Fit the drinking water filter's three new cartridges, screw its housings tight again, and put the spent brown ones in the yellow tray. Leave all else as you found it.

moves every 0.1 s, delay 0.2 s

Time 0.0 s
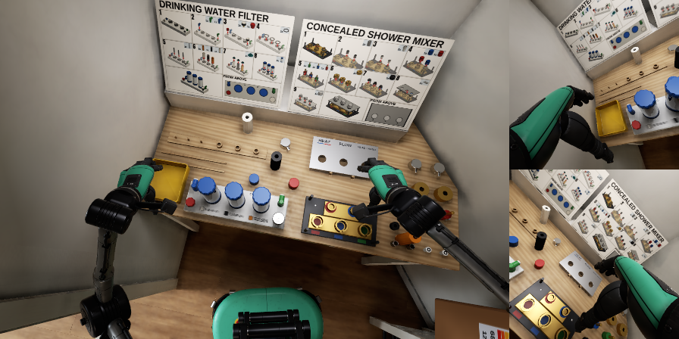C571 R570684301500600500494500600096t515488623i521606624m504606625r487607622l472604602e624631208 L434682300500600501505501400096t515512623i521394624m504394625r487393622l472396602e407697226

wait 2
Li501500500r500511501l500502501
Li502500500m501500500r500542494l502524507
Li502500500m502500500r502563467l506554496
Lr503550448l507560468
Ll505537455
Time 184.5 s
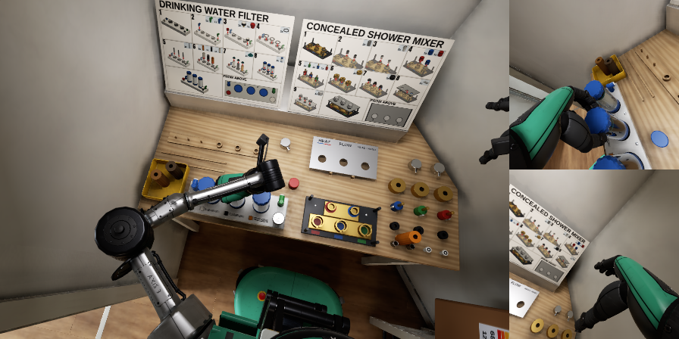C571 R621638320505598520524479595096t515488623i521606624m504606625r487607622l472604602e642602206 L482710307500600502600500500047t515484625i524422625m506422626r489457556l478458551e435646267

hold
Lt502462488
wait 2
L501499500500505500500
L501499500500511500500
L500499500500521500500
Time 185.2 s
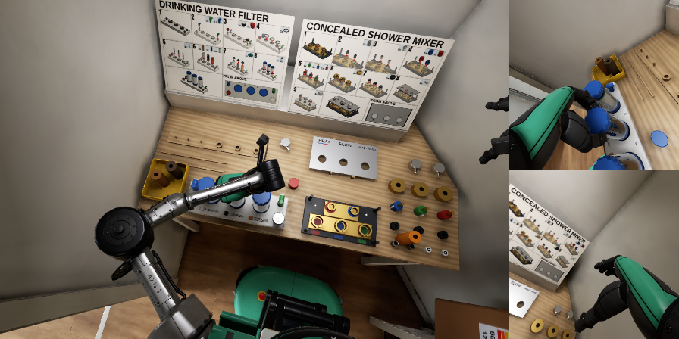C571 R621638320505598520524479595096t515488623i521606624m504606625r487607622l472604602e642602206 L482710307500600502600500497047t515484624i524422625m506421626r489457556l478458551e435646266

L500499500500532500500
L500499499500544499500e474496474
L500500499500554499500
L500500499500559499500
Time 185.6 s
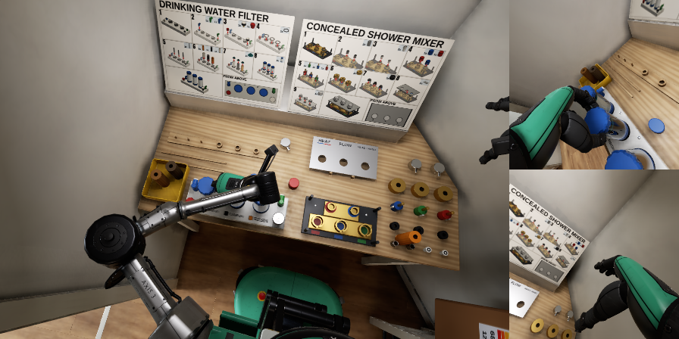C571 R621639320505598520524479595096t515488623i521606624m504606625r487607622l472604602e642602206 L482710307501600501588499453047t514484624i524422625m505421626r489457556l478458551e428645260

L500499499500559500500
L500500499501558500500
L500500500500557499500
L499499500500553499500
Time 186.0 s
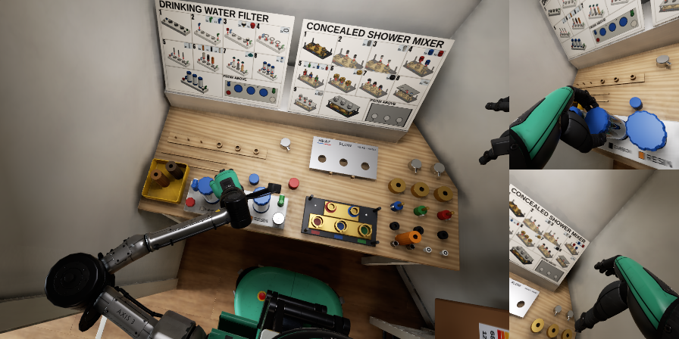C571 R621638320505598520524479595096t515488623i521606624m504606625r487607622l472604602e642601206 L482710307501600500521499402047t514484624i524422625m505422626r489457556l478458551e415648239

L499500500500547498500e493505473
L499500500500544498500
L500500501500543499500
L500500501499542499500
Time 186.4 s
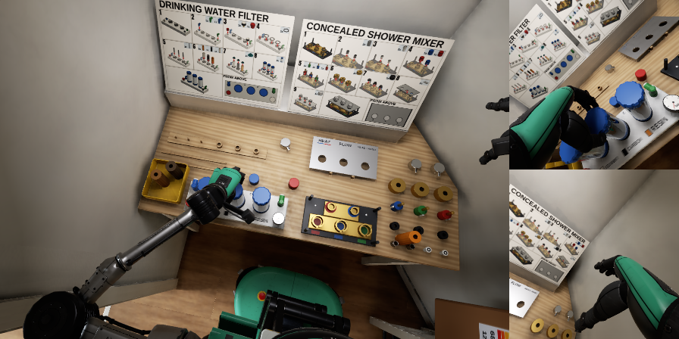C571 R621638320505598520524479595096t515488623i521606624m504606625r487607622l472604602e642602206 L482710307501600499444500417047t514484624i524422625m505422626r489457556l478458551e411649227

L500500501499544499500
L500500501499547500500
L500500501499549500500
L500500501499554500500e516494541
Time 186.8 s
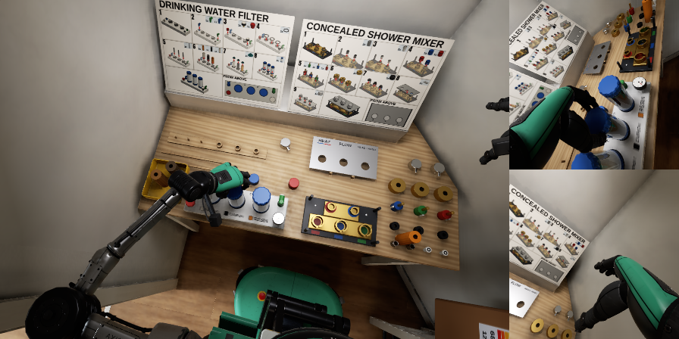C571 R621638320505598520524479595096t515488623i521606624m504606625r487607622l472604602e642602206 L482710307500600499408499462047t515485624i524423625m505422626r489457556l478458551e412649233

L500500501499558500500
L500500501499559500500e529492549
L501500501498560500500
L501500501499560501500e536494544
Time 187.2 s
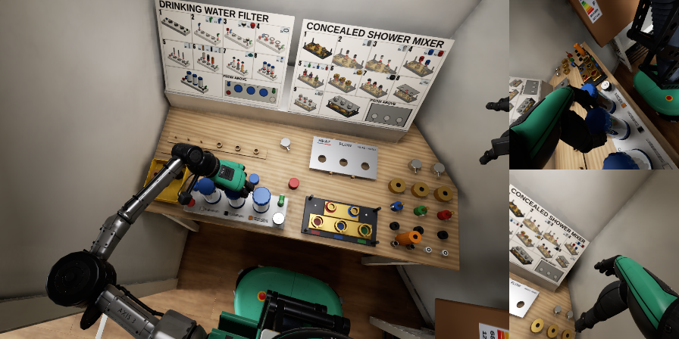C571 R621638320505598520524479595096t515488623i521606624m504606625r487607622l472604602e642601206 L482710307499600500415499552047t515485624i524422625m505422626r489457556l478458551e421646250

L501500501499560501500
L501500500499560501500e533494530
L501500500499558501500
L501500500500547502500
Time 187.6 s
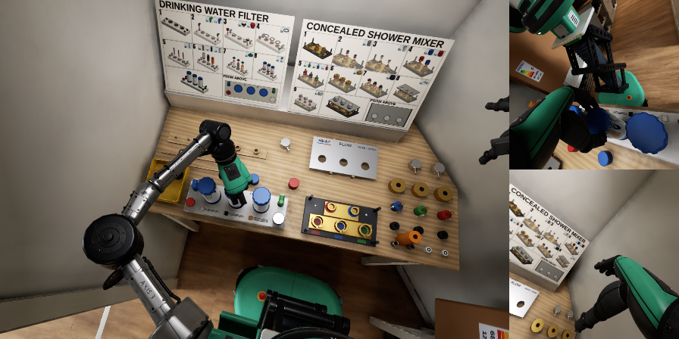C571 R621638320505598520524479595096t515488623i521606624m504606625r487607622l472604602e642601206 L482710307499600500476499597047t515485624i524423625m505422626r489457556l478458551e434644266

L501500500500533502500
L501500500500518501500
hold
hold
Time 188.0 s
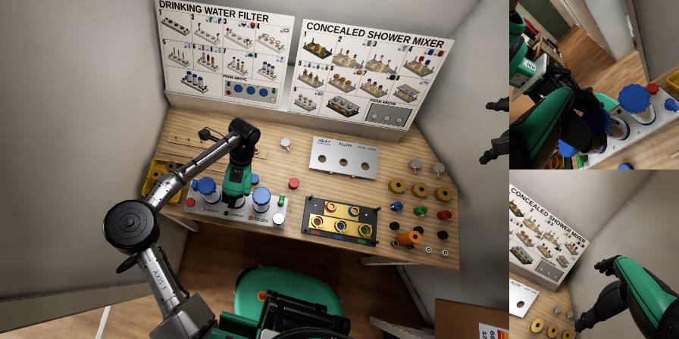C571 R621638320505598520524479595096t515488623i521606624m504606625r487607622l472604602e642601206 L482710307499600501528499596047t515485624i524423625m505422626r489457556l478458551e440643270

hold
L501500500500499500500t500470493i498515498m501516496
L501500500500498500500t500490499i499505500m501506499
L501500500500495500500t500501500i500499500m500499500
L501500501500491500500t500501500i500499500
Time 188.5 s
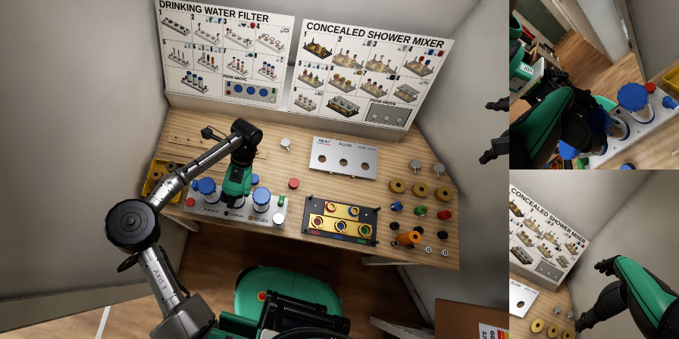C571 R621638320505598520524479595096t515488623i521606624m504606625r487607622l472604602e642601206 L482710307498600501526500596048t515485625i524422626m506422626r489457556l478458551e440643270

L501500501500481500500t500501500i500498500m499499500e496498497
L500500500500470500500t500502500i499498500m500498500
L500500500500457500500t500506500i499495500m500495500r500501501l500501501
L500500500500446500500t500509500i499490500m500490500r500501502
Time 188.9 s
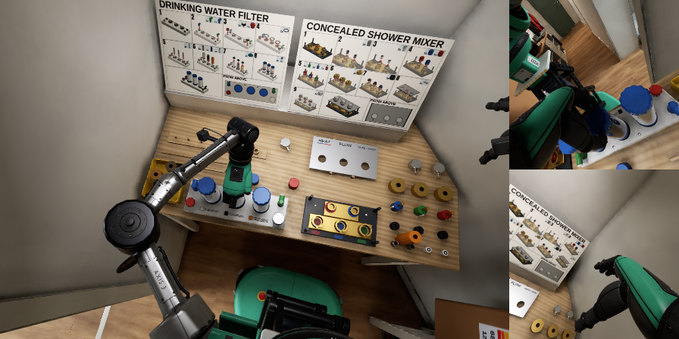C571 R621639320505598520524479595096t515488623i521606624m504606625r487607622l472604602e642601206 L482711307498600500499500600053t515488625i524419626m505419626r489457556l478458551e438643269

L499500499500441499500t500506500i500493500m500493500r500502506l500501504e468503471
L499499498501440499500t500502500i500498500m501498500r500501504
L500498499501440499500i500502500l501501506
L500498499501440499500r500500505
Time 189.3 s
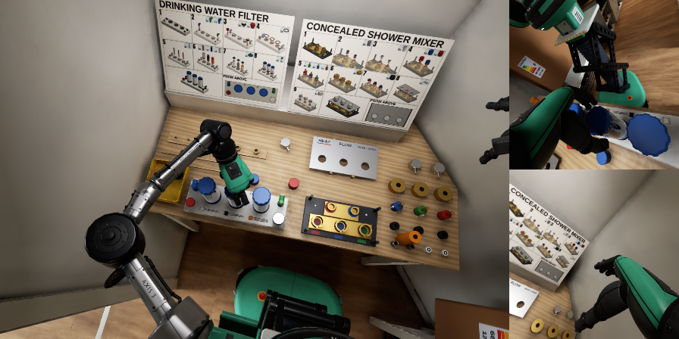C571 R621639320505598520524479595096t515488623i521606624m504606625r487607622l472604602e642601206 L482711307498600499433499574069t515495625i524411626m506411626r490459560l478460553e426645257

L500499499501440499500l501501504
L500499500501441499500r500500504
L500499500501447499500
L500499499501453499500
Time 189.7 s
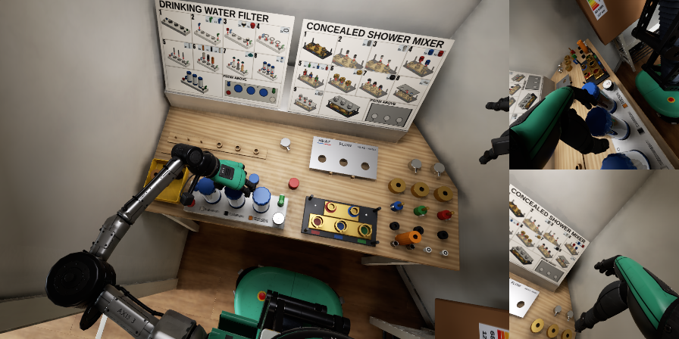C571 R621638320505598520524479595096t515488623i521606624m504606625r487607622l472604602e642601206 L482710307499600498400499494067t515494625i524413626m507412626r490460565l479461559e414648238

L501499499502456500500t500499500
L501499500502457500500e496504483
L501500500501457500500
L500500500501456500500
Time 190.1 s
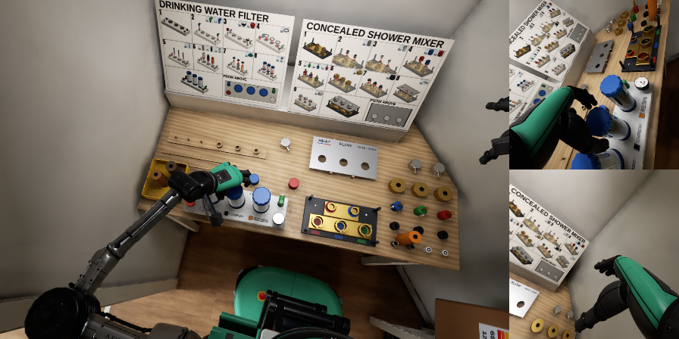C571 R621638320505598520524479595096t515488623i521606624m504606625r487607622l472604602e642602206 L482710307500600499428500431067t515494625i524413626m507412626r490460566l479461559e411649227

L500499500501455501500
L500499500500454501500
L500499501500449501500e513495540
L500499501500443501500e522491553
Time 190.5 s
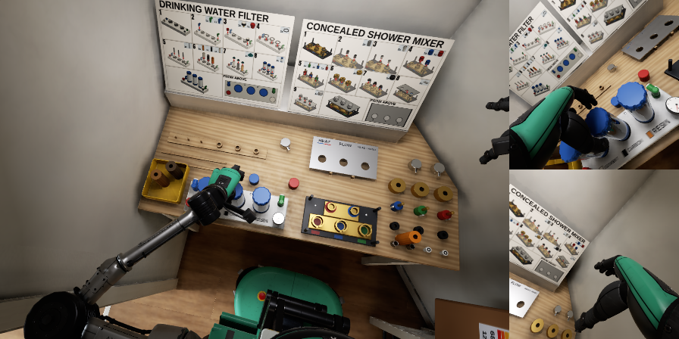C571 R621638320505598520524479595096t515488623i521606624m504606625r487607622l472604602e642602206 L482710307501600500485500401066t515494625i524413626m507412626r490460566l479461559e412649232

L500499501500440502500
L500500500500440502500e538491558
L500499499500440502500
L499498499499441502500
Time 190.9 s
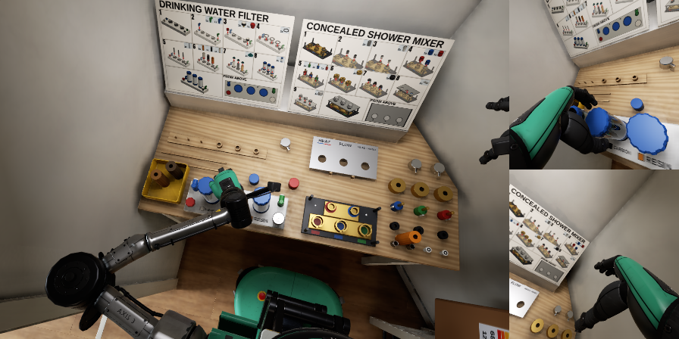C571 R621639320505598520524479595096t515488623i521606624m504606625r487607622l472604602e642601206 L482710307502600501572499430066t515494625i524413626m507412626r490460566l479461560e423646254

L500499499499452502500
L500499499499466502500e519500517
L500499499499481501500
L500499499
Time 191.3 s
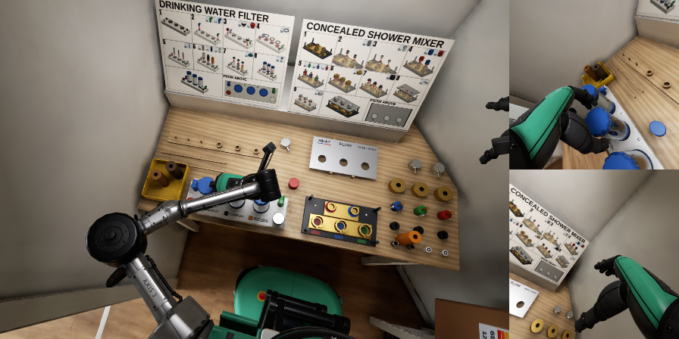C571 R621638320505598520524479595096t515488623i521606624m504606625r487607622l472604602e642602206 L482710307500600501599500489066t515494625i524413626m507412626r490460566l479461560e435646266

hold
hold
hold
hold
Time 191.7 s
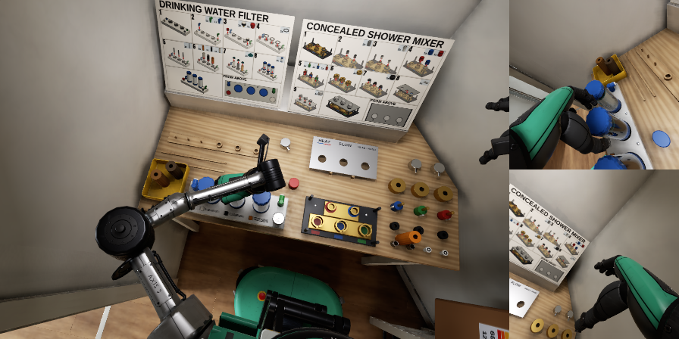C571 R621638320505598520524479595096t515488623i521606624m504606625r487607622l472604602e642601206 L482710306499600500600501500066t515494625i524413626m507412626r490460566l479461560e436646267

hold
L499500500
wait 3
Lt500496500i500503500m500505500
L500500500500501500500t500491500i500509500m500511500
L500500500500505500500t500489500i500510500m500512500
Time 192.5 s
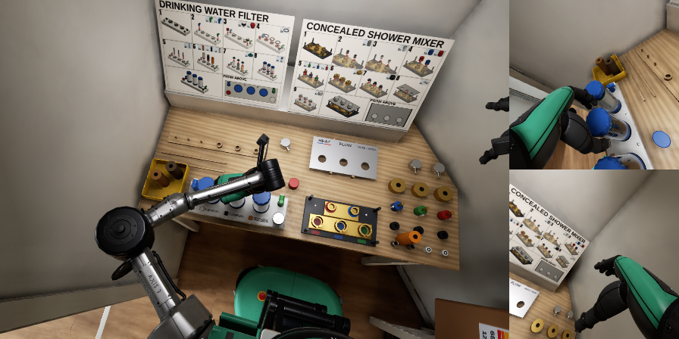C571 R621638320505598520524479595096t515488623i521606624m504606625r487607622l472604602e642601206 L482710306499600500600501500064t515493625i524413626m507413626r490460566l479461560e436646267

L500500500500510500500t500490500i500511500m500511500
L500500500500519500500t500503499i500506499m500501499
L500500500500529500500t501486498i499507499m500509497r500500499l500500499
L500500500500543499500t502468493i498514497m499516494r500500497l501500497
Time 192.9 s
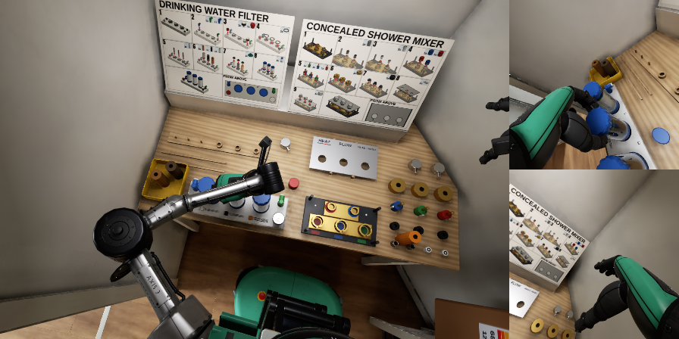C571 R621638320505598520524479595096t515488623i521606624m504606625r487607622l472604602e642601206 L481710307499600500599501484051t515488625i524422626m507422626r490460566l479461560e434646265

L500499500500554499500t504455486i498520495m499521492
L500499500500559500500m499521493r500500497l501499497
L500499500501560500500t503455485i498523494m500523492r500500497l501500497
L500499500501559500500l500500498
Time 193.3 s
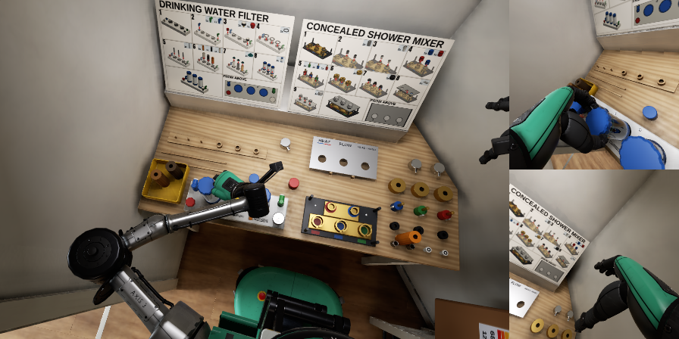C571 R621638320505598520524479595096t515488623i521606624m504606625r487607622l472604602e642601206 L481710307500600500562500422048t516486624i524423625m505424625r490460563l479461556e421647251

L500500500500557499500r500499497l500500498
L500500500500552499500
L500499500501547499500t502457486i498522495m500522493r500499497l500499498e492505471
L500500500501545499500t502459487i498521495m500521493l500499498
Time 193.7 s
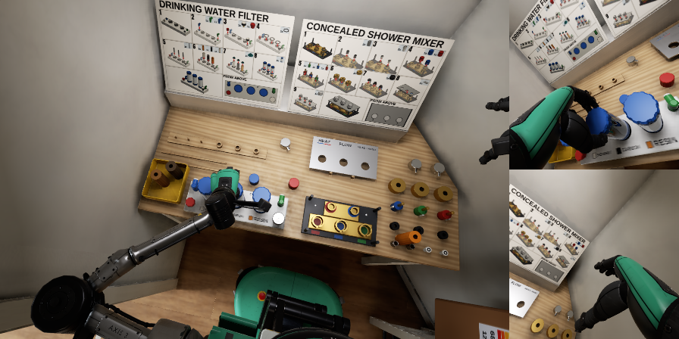C571 R621638320505598520524479595096t515488623i521606624m504606625r487607622l472604602e642601206 L482711307499600500483499401047t516486624i524423625m506424625r490459559l479460554e412649231

L500500500500543499500t502460488m500521494r500499498
L499500500499542499500t502461489i498520496m499520494l500499499
L499500500499544499500t502462489r500499499l500499499
L500500501500546499500r500499499
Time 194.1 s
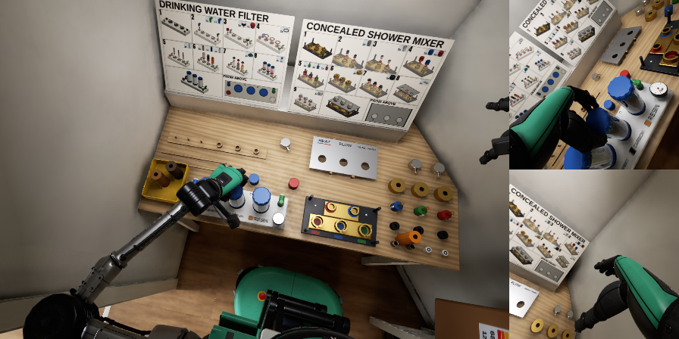C571 R621638320505598520524479595096t515488623i521606624m504606625r487607622l472604602e642602206 L482711307499600500427500432048t515486624i525423625m506423625r490458557l478459552e411649228

L500500501500548499500t501463490i497519496
L499500501499552500500e515493539
L500500501499557500500t501464490m500519495
L500500501499560500500e528489550
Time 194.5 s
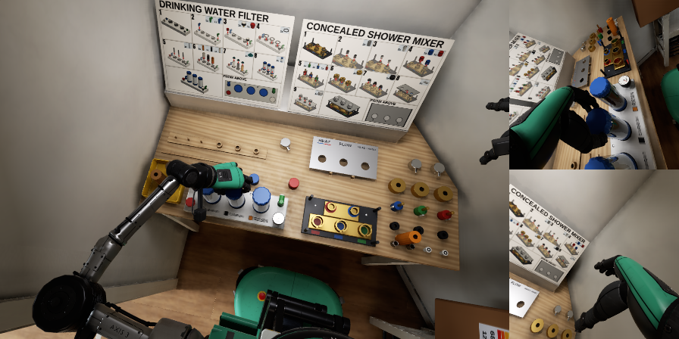C571 R621638320505598520524479595096t515488623i521606624m504606625r487607622l472604602e642602206 L482711307500600500400500497047t516486624i524423625m505423625r490457556l478458551e415648240

L500500501499560500500
L500500501499560501500t500463490m501519494
L500500501499560501500
L500500501499561501500e534494531
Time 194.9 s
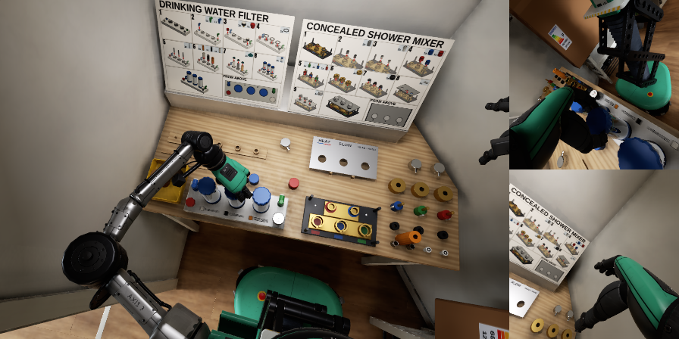C571 R621638320505598520524479595096t515488623i521606624m504606625r487607622l472604602e642601206 L482711307501600500434500575048t516486624i524423626m506423626r490457556l478458551e427645259

L500500501500559501500
L500500501500548502500
L500500500500535502500
L500500501500520501500
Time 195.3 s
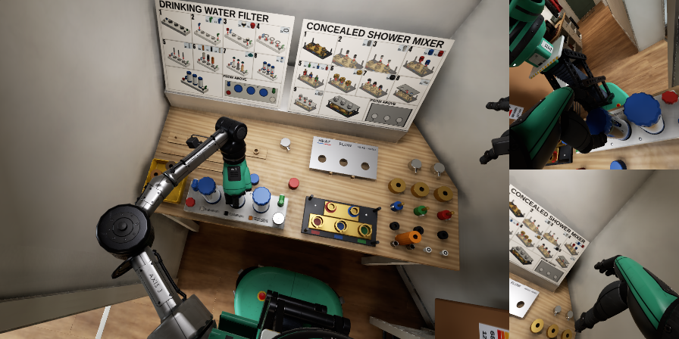C571 R621638320505598520524479595096t515488623i521606624m504606625r487607622l472604602e642601206 L482711306501600500510500599048t515486624i524423625m507423626r490457556l478458551e438644269

hold
hold
L501500500500499501500t502470493i498516497m499516496
L501500500500498501500t501488499i499506499m500506499
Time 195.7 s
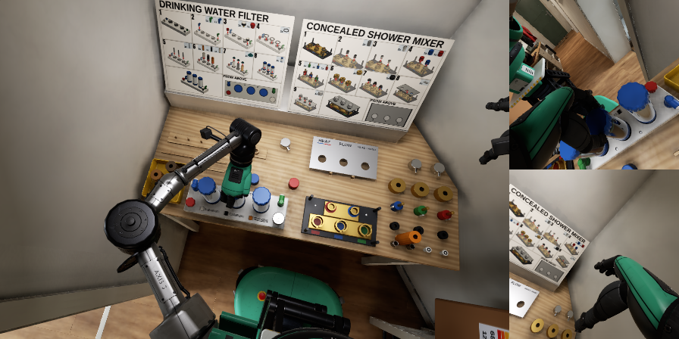C571 R621638320505598520524479595096t515488623i521606624m504606625r487607622l472604602e642601206 L482711306500600499528500596048t514486624i524423626m507423626r490457556l478458551e440644270

L501500500500495500500t500501500i500499500m500499500
L501500501500491500500t500501500i500499500e498496498
L501500501500481500500t500501500i500498500m500499500
L501500500500470500500t500502500i500498500m500499500
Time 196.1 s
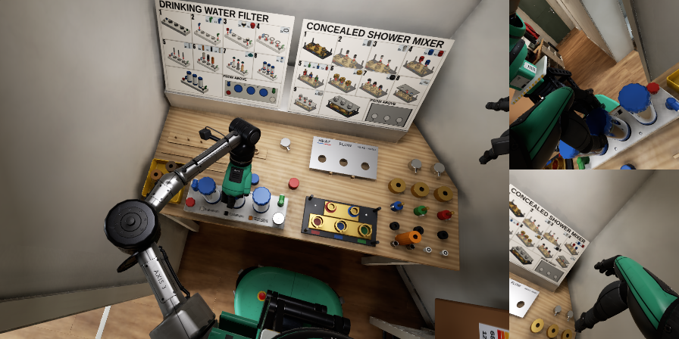C571 R621638320505598520524479595096t515488623i521606624m504606625r487607622l472604602e642601206 L482711307500600499520501598052t514488624i524421626m507421626r490457556l478458551e440643270

L500500500500457500500t500505500i500496500m500496500r500500501l500500501
L499500500501446500500t501508500i499491500m500490499r500500503l500501504e474502479
L499500500500441500500t501505500m500492500r500501503l500501503
L499499500500440499500t501502500i499497500m499497500r500502506l501502505
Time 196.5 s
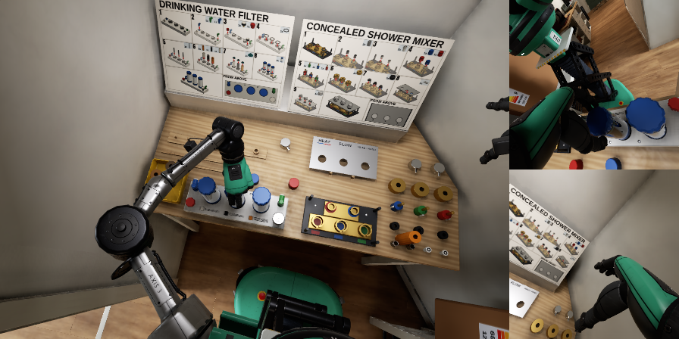C571 R621639320505598520524479595096t515488623i521606624m504606625r487607622l472604602e642601206 L483711307499600500461500592062t514493624i524416626m507416626r490458557l478459552e433644264

L500499500501440499500r500502505l501500503
L500499500501440499500t500499500i500501500r500500504l500500503
L500499499500440499500r500500502l500500502
L500499499500441499500t500499500r500500502
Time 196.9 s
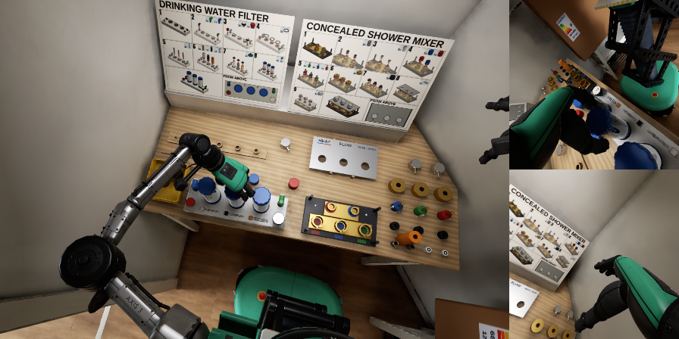C571 R621638320505598520524479595096t515488623i521606624m504606625r487607622l472604602e642602206 L482711308500600499401500517067t515494624i523412626m506413626r490459564l478460557e419647248

L500499499501446500500
L500499499501452500500l501500501
L501499499501456500500r500500501
L501499500501458500500l500501501e497503483
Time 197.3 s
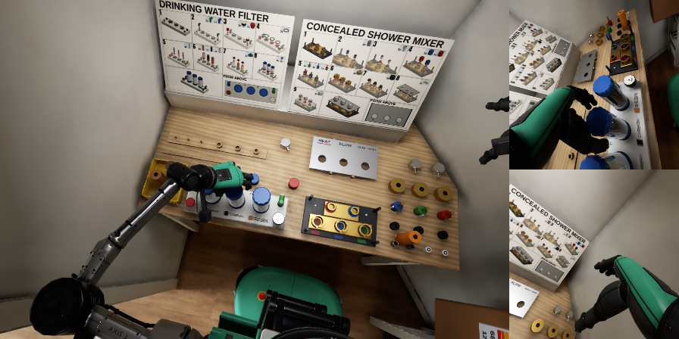C571 R621638320505598520524479595096t515488623i521606624m504606625r487607622l472604602e642602206 L482711308500600499414499450066t515494624i523413626m506413626r490459565l478460559e412649231

L500500500501459500500
L500500500501458500500
L500500499501456501500
L501499500501454501500
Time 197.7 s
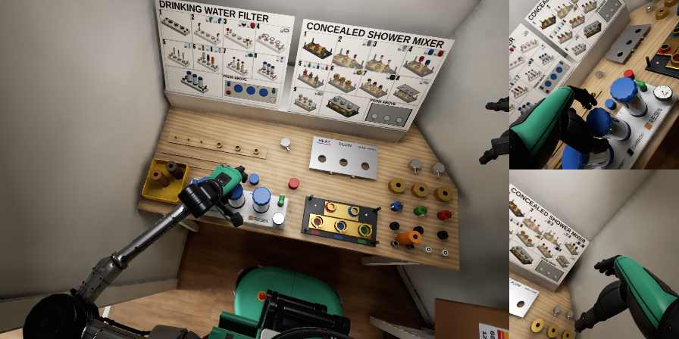C571 R621638320505598520524479595096t515488623i521606624m504606625r487607622l472604602e642602206 L481711307501600500459500409066t515494624i523413626m506413626r490460566l478461560e411649227

L500499500500449501500
L500500500500444501500e521492552
L500500501500441501500
L499499502500440502500
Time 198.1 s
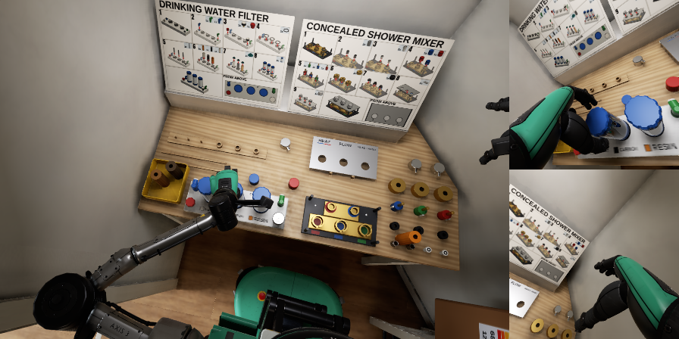C571 R621638320505598520524479595096t515488623i521606624m504606625r487607622l472604602e642601206 L482711307501600501543500410066t515494624i524413626m506413626r490460566l478461560e416648241

L500500499499439502500e538493551
L501499499499440502500
L501499499499451502500
L501500498499464501500
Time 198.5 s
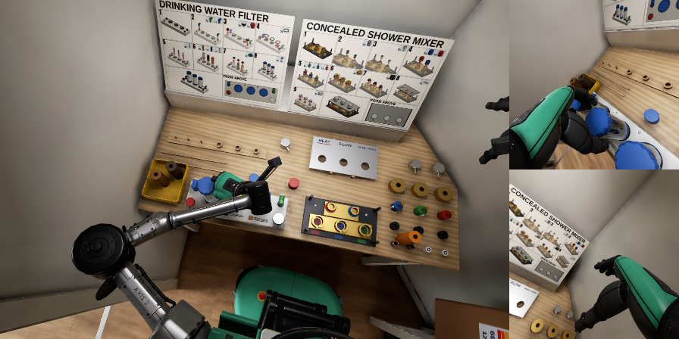C571 R621639320505598520524479595096t515488623i521606624m504606625r487607622l472604602e642601206 L482711307501600501594500466066t515494624i524413626m506413626r490460566l478461560e430645262

L500500499499480501500
L499500499499493500500
L500499499499499500500
hold
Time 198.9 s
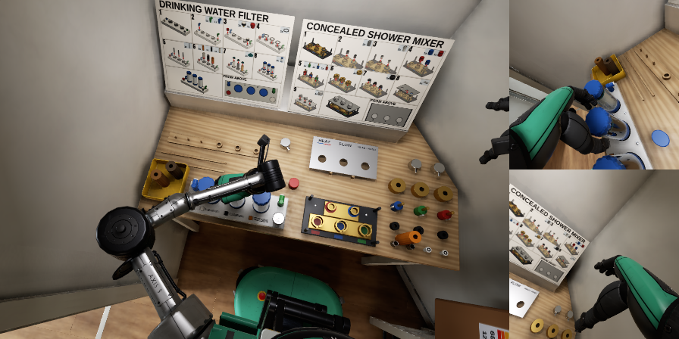C571 R621638320505598520524479595096t515488623i521606624m504606625r487607622l472604602e642601206 L482711306500600500600500500066t515494624i523413626m506413626r490460566l478461560e436647267

Lt500499500m500502500
Lt500493500i500506500m500507500
L499500500500501500500t500488500i500511500m500512500
L499500500500504500500t500489500i500511500m500513500
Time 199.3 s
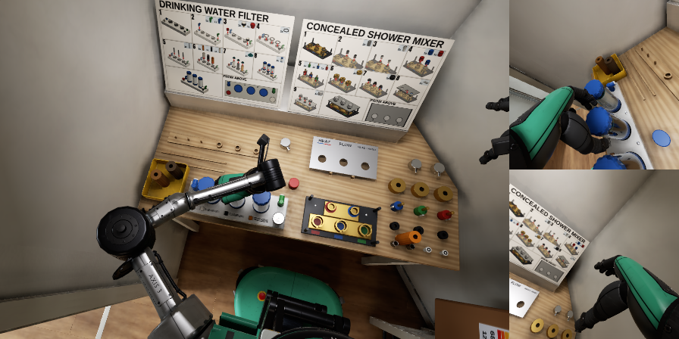C571 R621638320505598520524479595096t515488623i521606624m504606625r487607622l472604602e642601206 L482711306499600500600501500058t515490625i523416626m506417626r490460566l478461560e436647267

L500500500500508500500t500490500i500510500m500502500
L500500500500517500500t501488498i500504499m500506497r500500499l501500499
L500500500500527500500t502471494i499511498m500514495r500500497l501500497e487494489
L500500500500540500500t504457486i498519495m500522492
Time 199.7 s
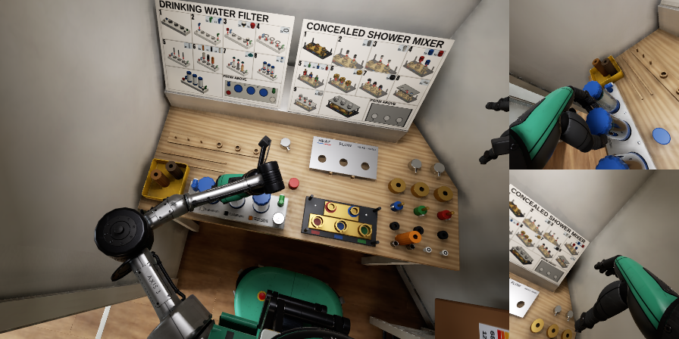C571 R621638320505598520524479595096t515488623i521606624m504606625r487607622l472604602e642601206 L482711306499600500598501481049t515486625i524422626m506421625r490460566l479461559e434647265

L500500501500552499500i498519496m500521493r500500497l501500497
L499500501500558499500t504456485i498522495m500524492r500500497l501499497
L499499500501560500500
L500500500501559500500r500500497l500500498
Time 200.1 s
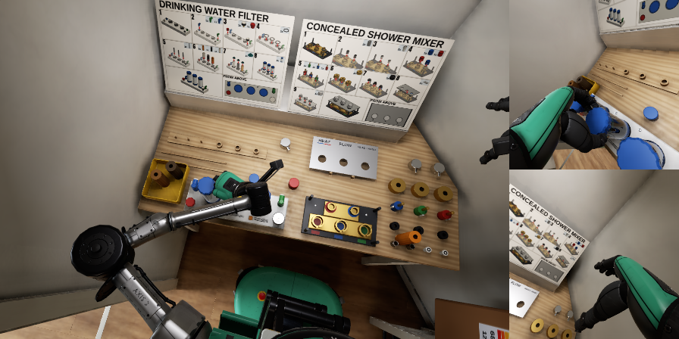C571 R621638320505598520524479595096t515488623i521606624m504606625r487607622l472604602e642602206 L481711307500600500557500418047t515485625i524423625m506422625r491460561l479461555e422646253

L500500501500558499500l500500498
L500499501500553499500t503457485m499523493r499500497l500500498
L500499501501547499500
L500500501501544499500t503459487i498520496m499522494r500499498l500499499
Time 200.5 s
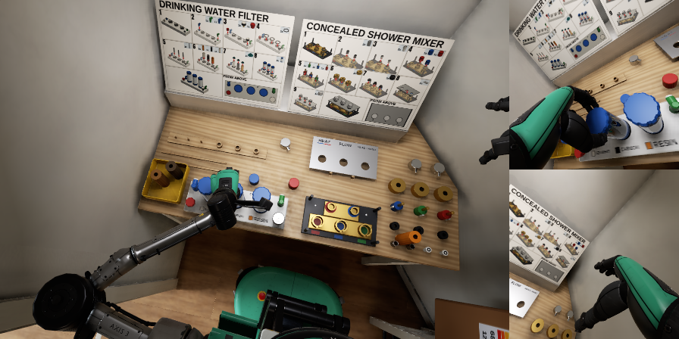C571 R621638320505598520524479595096t515488623i521606624m504606625r487607622l472604602e642602206 L481711307499600499487499401047t516485625i524423625m507422625r490460559l479460553e412649231

L500499501500542499500i498519496m499521494l500499499
L500499501500541499500t503460487
L500500501500542499500t502462488i498518496m500520494r499499499l500499499
L500500501499544499500
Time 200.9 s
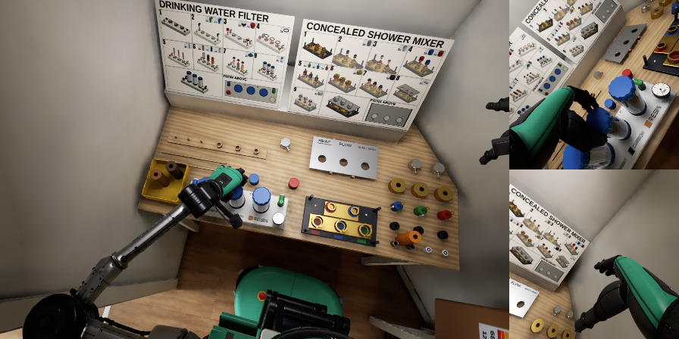C571 R621638320505598520524479595096t515488623i521606624m504606625r487607622l472604602e642602206 L482711307499600501431500428047t516485625i524423625m505423625r490459557l479459552e411649227

L500500501499546499500
L501500500499550499500t501463489r500498499e513495536
L501500500499556500500
L501500501498559500500e526491550
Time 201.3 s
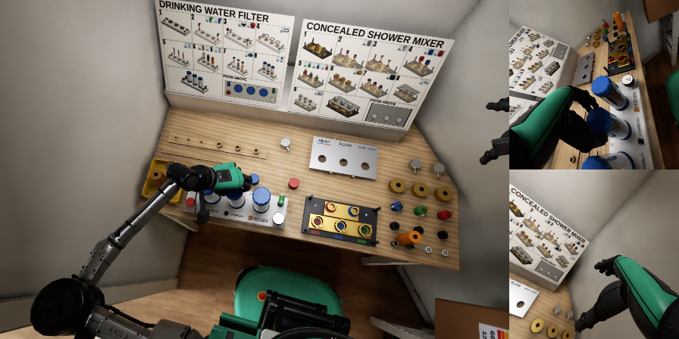C571 R621638320505598520524479595096t515488623i521606624m504606625r487607622l472604602e642601206 L482711307500600501401500488048t516485625i524423625m506422625r490458556l478459551e414648238

L501500501498560500500
L501500501499560500500e534493545
L501500500499560501500t500462488
L501500500499561501500
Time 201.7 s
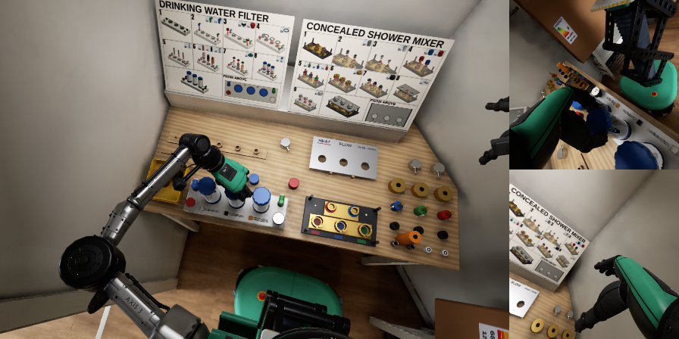C571 R621638320505598520524479595096t515488623i521606624m504606625r487607622l472604602e642601206 L482711307501600501428500569048t516485625i524423625m506422625r490457556l478459551e426645257

L501500500499561501500e533496529
L501500501499553501500
L501499501499540502500
L501499500500525501500
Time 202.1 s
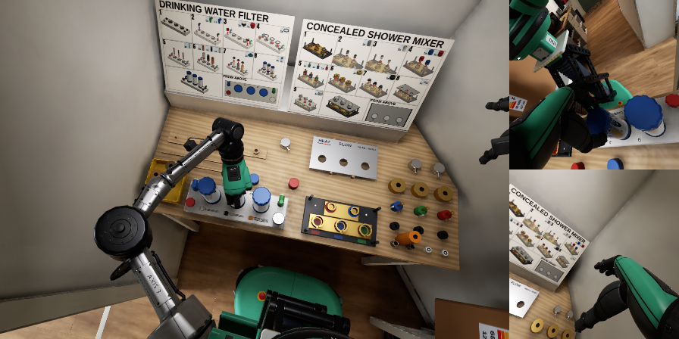C571 R621639320505598520524479595096t515488623i521606624m504606625r487607622l472604602e642601206 L482711307501600500505500600047t515485624i524423625m506422625r490457556l478459551e438644268

L501499500500512501500
hold
hold
hold
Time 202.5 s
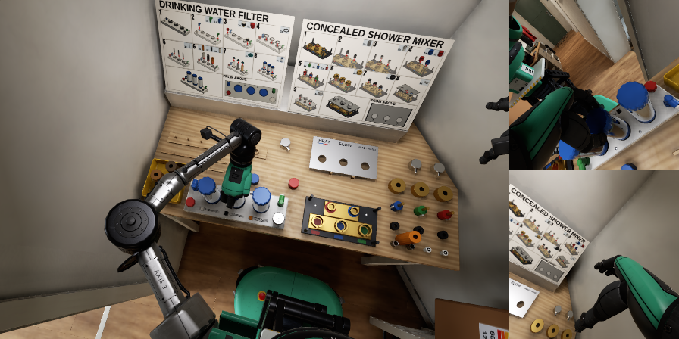C571 R621638320505598520524479595096t515488623i521606624m504606625r487607622l472604602e642601206 L482711307500600500528500596047t515485624i524423625m506422626r490457556l478459551e440644270

L501499500500499500500t500480497i499510499m500511498
L501500500500498500500t500499500i499500500m500501500
L501500500500495500500t500501500i500499500m500499500e500497500
L501500500500491500500t500501500i500499500m500499500
L501500500500481500500t500501500i500498500m500498500
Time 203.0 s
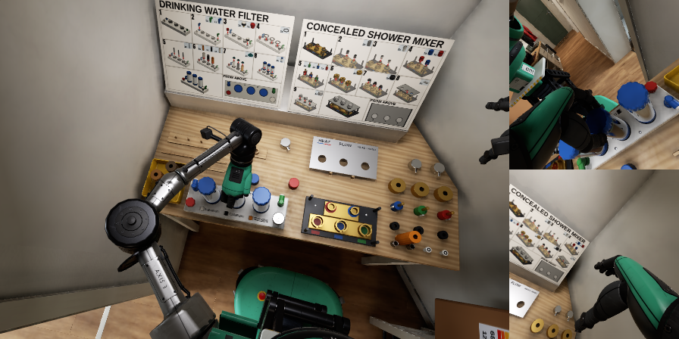C571 R621638320505598520524479595096t515488623i521606624m504606625r487607622l472604602e642602206 L482711307500600499526501597050t515487625i524421625m506421626r490457556l478459551e440643270

L501500500500470500500t500502500i500498500m500498500
L500500500500457500500t500508500i499492500m500493500r500502504l500500502e482503486
L499500500500446499500i499490500m500492500r500501503l500501503
L499500500500441499500t500505500i499494500m500496500r500502507l501502506
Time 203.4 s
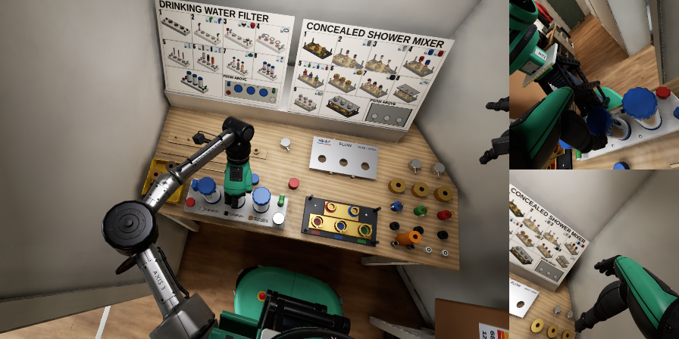C571 R621638320505598520524479595096t515488623i521606624m504606625r487607622l472604602e642601206 L483711307499600499491500600055t515489625i524418625m507418626r490457556l478459551e436644267

L499500499500440500500t500501500i500499500r500500504e466503465
L499499499501440500500i500502500r500500504l500500503
L500499500501440499500t500499500m500500499r500500502l500500502
L500499500501440499500r500500502
